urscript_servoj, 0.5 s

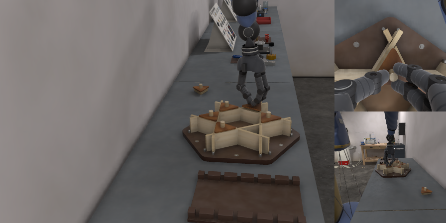R joints 91 42 -111 122 -71 -6 30, 582 -178 106, -6 5 -100, -73 67 8, 3, tips 0 -13 177, 15 14 178, -15 13 178. Torso joints 823. Camera 831 1173 669, 6 -91 -40, -100 -3 -7
servoj([1.5942, 0.7412, -1.9310, 2.1342, -1.2325, -0.1024, 0.5314])
rq_move(249)
set_thumb([0.000, -0.013, 0.177])
set_index([0.015, 0.014, 0.178])
set_middle([-0.015, 0.013, 0.178])
set_torso([0.823])

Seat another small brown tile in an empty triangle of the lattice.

servoj([1.5837, 0.7401, -1.9335, 2.1276, -1.2260, -0.1125, 0.5252])
rq_move(238)
set_thumb([0.000, -0.017, 0.177])
set_index([0.015, 0.018, 0.178])
set_middle([-0.015, 0.017, 0.178])
